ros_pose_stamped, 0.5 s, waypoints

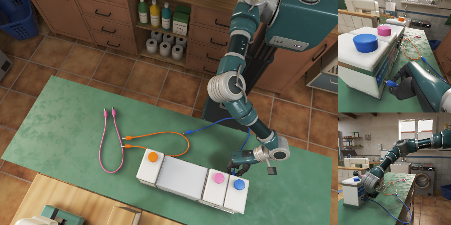R 600 -28 947, 49 -1 -87, -3 -100 -1, 4, tips 15 33 125, 16 60 125, 7 45 63, -10 43 56, -22 41 51. Base. Camera 815 -252 1945, -37 -11 -92, -30 96 0
pose: {position: {x: 0.5997, y: -0.0278, z: 0.9474}, orientation: {x: 0.967, y: -0.018, z: 0.255, w: 0.001}}
gripper: {position: 0.0043}
thumb: {thumb_x: 0.0155, thumb_y: 0.0331, thumb_z: 0.1246}
index: {index_x: 0.0155, index_y: 0.0599, index_z: 0.1254}
middle: {middle_x: 0.0068, middle_y: 0.0450, middle_z: 0.0627}
ring: {ring_x: -0.0100, ring_y: 0.0428, ring_z: 0.0559}
little: {little_x: -0.0216, little_y: 0.0413, little_z: 0.0508}
base: {forward: 0.0000, left: 0.0000, turn_left: 0.000}

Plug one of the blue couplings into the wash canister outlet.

pose: {position: {x: 0.6167, y: -0.0224, z: 0.9479}, orientation: {x: 0.963, y: -0.087, z: 0.256, w: 0.021}}
gripper: {position: 0.0000}
thumb: {thumb_x: 0.0215, thumb_y: 0.0682, thumb_z: 0.1081}
index: {index_x: 0.0225, index_y: 0.0260, index_z: 0.1072}
middle: {middle_x: 0.0067, middle_y: 0.0452, middle_z: 0.0633}
ring: {ring_x: -0.0101, ring_y: 0.0430, ring_z: 0.0557}
little: {little_x: -0.0211, little_y: 0.0409, little_z: 0.0514}
base: {forward: -0.0003, left: -0.0001, turn_left: -0.001}
